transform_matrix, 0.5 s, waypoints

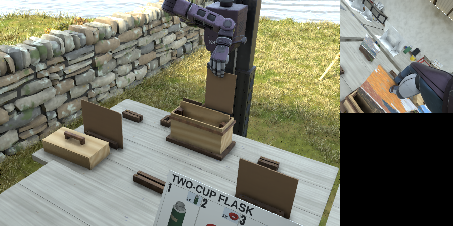R 454 167 344, 9 3 -100, 98 18 9, 0, tips 13 32 104, 18 43 106, 6 41 105, -11 38 102, -22 38 91. Base. Camera 1672 655 893, -75 -45 -49, -52 86 1
matrix: -0.182 0.979 0.090 0.454 0.983 0.180 0.034 0.167 0.018 0.095 -0.995 0.344; gripper: 0.000; thumb: 0.013 0.032 0.104; index: 0.018 0.043 0.106; middle: 0.006 0.041 0.105; ring: -0.011 0.038 0.102; little: -0.022 0.038 0.091
base: 0.000 0.000 0.000

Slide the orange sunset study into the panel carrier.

matrix: -0.181 0.979 0.091 0.455 0.983 0.179 0.035 0.165 0.018 0.096 -0.995 0.324; thumb: 0.014 0.073 0.074; index: 0.014 0.012 0.087; middle: 0.005 0.030 0.098; ring: -0.010 0.034 0.100
base: 0.000 -0.001 0.000
